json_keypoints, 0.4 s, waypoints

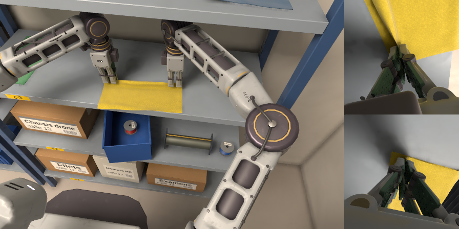R 654 -172 414, 3 -1 -100, -100 -8 -3, 3. L 635 72 413, 3 -1 -100, -100 -6 -3, 3. Camera 12 -230 1032, 62 6 -78, 13 -99 3
{"right": {"points": [649.9, -171.2, 533.6, 665.2, -171.4, 414.0, 642.5, -173.3, 413.3]}, "left": {"points": [631.1, 73.2, 533.0, 623.7, 71.8, 412.7, 646.4, 73.1, 413.4]}}

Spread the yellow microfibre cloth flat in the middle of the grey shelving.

{"right": {"points": [640.2, -172.0, 549.9, 656.7, -172.1, 430.4, 632.0, -174.1, 429.5]}, "left": {"points": [620.9, 72.6, 549.9, 612.1, 71.1, 429.6, 637.1, 72.6, 430.3]}}
